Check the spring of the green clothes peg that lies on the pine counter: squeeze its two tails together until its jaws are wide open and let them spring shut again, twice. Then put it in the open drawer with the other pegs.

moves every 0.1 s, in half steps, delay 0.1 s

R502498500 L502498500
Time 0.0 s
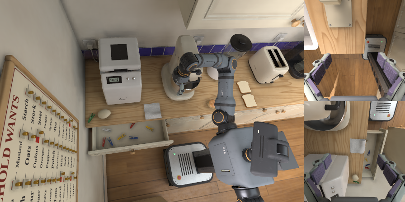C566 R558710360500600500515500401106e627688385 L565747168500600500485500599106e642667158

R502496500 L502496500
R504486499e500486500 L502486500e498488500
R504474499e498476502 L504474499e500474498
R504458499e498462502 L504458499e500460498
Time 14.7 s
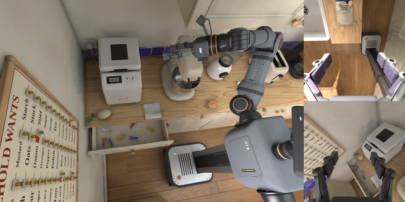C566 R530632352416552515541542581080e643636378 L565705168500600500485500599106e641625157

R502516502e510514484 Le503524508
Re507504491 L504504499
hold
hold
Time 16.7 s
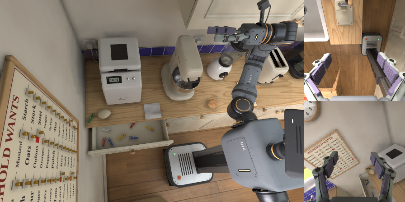C566 R565603353401512502507550586080e652664386 L565708168500600500485500599106e642628158

R568488524500494516500e423548528
R549498527e400536522
R524502525501500504500
R495500517e320492500
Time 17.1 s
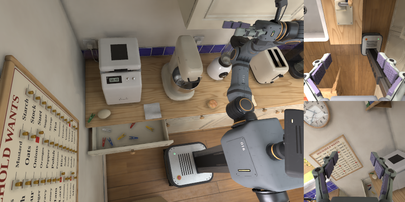C566 R578600358400500497497550586080e632675392 L565708168500600500485500599106e642628158

R469496509e343484490
R462496502e407486488
Re475496496
Re496500499
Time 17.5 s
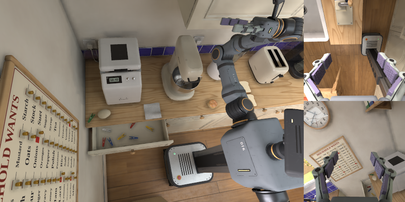C566 R574600360400500497497550587080e612673390 L564709168500600500485500599106e642628158

Re500498500
Re500498500
R502498500e500498500
Re498498500
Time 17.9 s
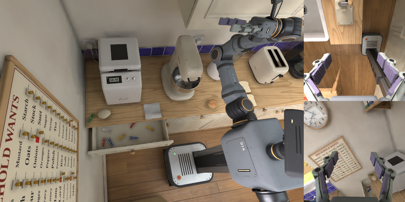C566 R574600360400500498498550587080e612673390 L565708168500600500485500599106e642628158

Re500498500
hold
R500496498
R472490490
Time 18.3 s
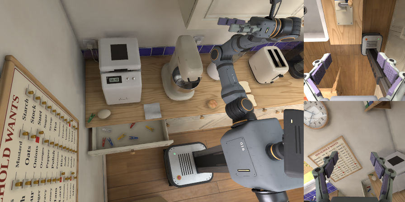C566 R573600360400500498498550587080e612673390 L564709168500600500485500599106e642628158

R436484482502498502500
R407482474504498501500
R396486472
R398488469502500502500
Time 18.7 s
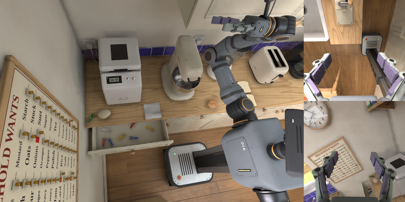C566 R563598358400500497497549587080e598671386 L565708168500600500485500599106e642628158

R400492471502500502500
R399498477502500498500
R394506484501500496500
R389516489501502492500
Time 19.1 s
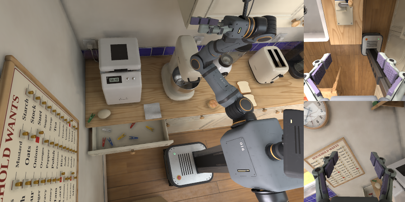C566 R541597352400501496497548588080e577673373 L565708168500600500485500599106e642628158

R385526491500502490500
R388534493502502488500
R392542494502504488500
R396548494504504485500
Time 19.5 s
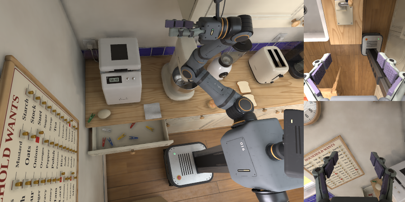C566 R521601351400507496500547588080e569676365 L564709168500600500485500599106e642628158

R400552493504504485500
R401558491504506485500
R403562491504506485500
R403566489506506485500
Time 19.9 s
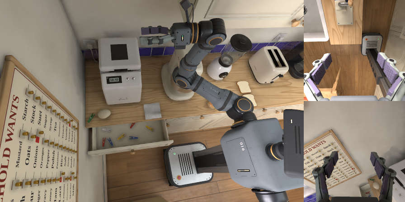C566 R499613349402519499508545589080e561683354 L565708168500600500485500599106e642628158

R405568488506506485500
R409570488508506485500
R413574487508504485500
R417576487510504486500
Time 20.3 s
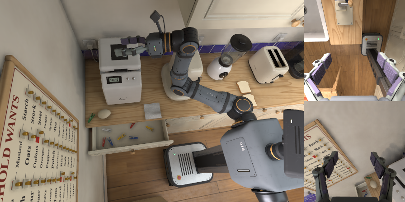C566 R481626346404529503515540591080e557688345 L564708168500600500485500599106e642628158

R419582486510504486500
R423586484512504486500
R426590481512504486500
R432592480512502486500
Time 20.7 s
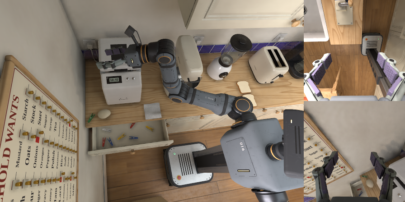C566 R467639344407537507520533592080e555691339 L565708168500600500485500599106e642628157

R438596481514502486500
R444598480514502486500
R448602480514500486500
R452604477514500486500
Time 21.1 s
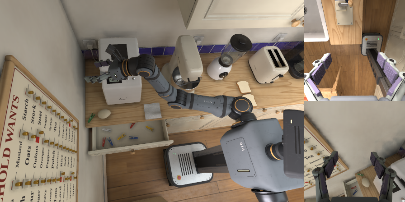C566 R455657340411545511523523594080e555696332 L564708168500600500485500599106e642628157

R456606478514498486500
R460608476514498486500
R464608477514496486500
R468606479514496488500
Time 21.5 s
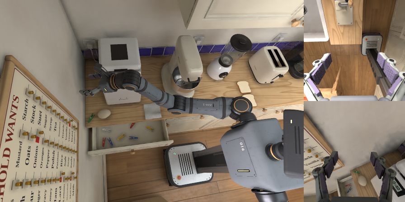C566 R445680334417553515524511596080e555702325 L565708168500600500485500599106e643628157

R475598480513496490500
R481584485511496490500
R490562487509498493500
R497534494
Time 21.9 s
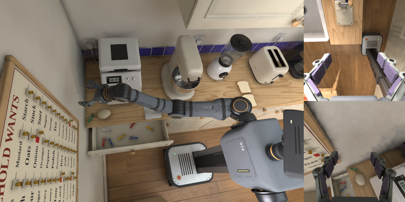C566 R440697331420558517522502598080e556705322 L564709168500600500485500599106e643628157

hold
hold
R504498501
hold
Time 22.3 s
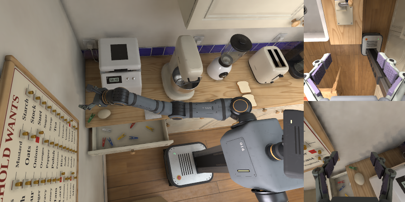C566 R439701330421558518522500598080e556706321 L565708168500600500485500599106e643628157

R502500502
R502502502 L502504502
R502510502e498508500 L502512502e494510503
R502522502e498520500 L504522501e494522503
R502534502e498532500 L504532499e497534505
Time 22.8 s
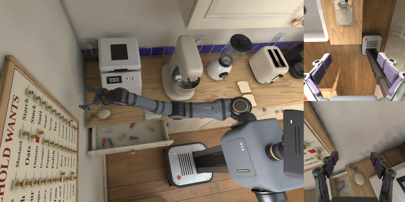C566 R439701330421558518522500598080e556707322 L564710168500600500485500599106e642629157

R502540502e498540500 L504542499e495540505
R504548501e500548500 L502552500e492546503
R504558501e500552500 L504558501e492550499
R502556502e502550500 L504556501e492550499
